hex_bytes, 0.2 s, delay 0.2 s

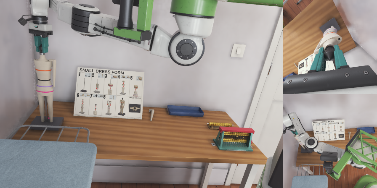R -453 262 1068, 0 100 -1, -95 1 33, 26. Base. Camera 683, 4 38 92, 99 -10 0

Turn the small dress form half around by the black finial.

7FE7FC79C7FE8148E2FEC800800800
